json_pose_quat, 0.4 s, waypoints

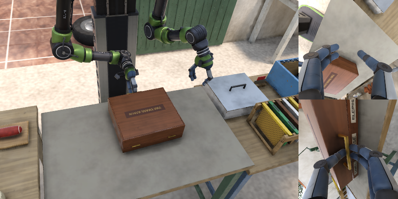R 286 13 59, 79 2 -61, -61 -2 -79, 7, tips 0 -12 145, 12 12 146, -12 12 146. L 389 314 189, 5 0 -100, 87 50 4, 44, tips 0 31 145, 12 -30 146, -12 -30 146. Base. Camera 1184 -293 985, -65 28 -71, 32 94 9
{"right": {"position": [0.286, 0.013, 0.059], "rotation": [0.317, -0.644, 0.625, -0.306], "gripper": 0.007, "thumb": [0.000, -0.012, 0.145], "index": [0.012, 0.012, 0.146], "middle": [-0.012, 0.012, 0.146]}, "left": {"position": [0.389, 0.314, 0.189], "rotation": [0.023, 0.501, 0.865, 0.012], "gripper": 0.044, "thumb": [0.000, 0.031, 0.145], "index": [0.012, -0.030, 0.146], "middle": [-0.012, -0.030, 0.146]}, "base": [0.000, 0.000, 0.000]}

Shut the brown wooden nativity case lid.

{"right": {"position": [0.282, 0.012, 0.058], "gripper": 0.024, "thumb": [0.000, -0.023, 0.146], "index": [0.012, 0.019, 0.146], "middle": [-0.012, 0.019, 0.146]}}
